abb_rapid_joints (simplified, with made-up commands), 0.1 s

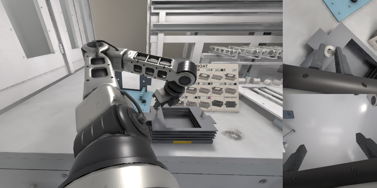R joints 95 19 68 110 78 108 49, 160 -554 1023, 0 0 -100, 0 100 0, 110. L joints 38 109 -37 132 81 -105 -44, 235 488 974, -16 50 -85, 95 30 0, 23. Torso joints 357. Base. Head 77 28. Camera 61 89 1259, 20 86 -47, 97 -23 0
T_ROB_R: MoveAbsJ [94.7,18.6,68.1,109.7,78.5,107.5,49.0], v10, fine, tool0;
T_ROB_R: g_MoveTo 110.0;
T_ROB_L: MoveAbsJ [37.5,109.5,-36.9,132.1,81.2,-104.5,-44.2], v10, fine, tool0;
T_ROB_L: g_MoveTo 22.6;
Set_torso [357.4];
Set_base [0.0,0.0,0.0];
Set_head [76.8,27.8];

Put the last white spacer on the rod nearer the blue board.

T_ROB_R: MoveAbsJ [94.7,18.6,68.0,109.7,78.4,107.6,49.0], v10, fine, tool0;
T_ROB_L: MoveAbsJ [36.3,111.9,-38.3,131.6,81.0,-100.9,-45.4], v100, fine, tool0;
T_ROB_L: g_MoveTo 0.4;
Set_base [-0.1,0.0,0.0];
Set_head [76.7,27.8];
